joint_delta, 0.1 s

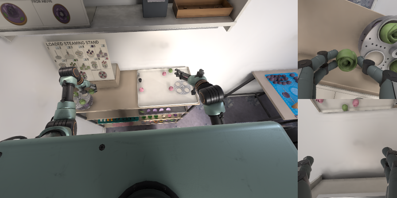R joints -18 19 140 3 -56 -73, 500 -271 1198, 91 0 -42, 0 100 0, 126, tips 0 -75 146, 12 74 147, -12 74 147. L joints 21 24 75 22 -93 -81, 538 417 986, 8 2 -100, -26 97 0, 33, tips 0 25 145, 12 -25 146, -12 -25 146. Torso joints 918. Base. Camera 114 -7 1658, 43 -3 -90, -7 -100 0

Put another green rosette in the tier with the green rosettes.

Rt500500500m500500500 L500500500500500500485t500491498i500508498m500509498
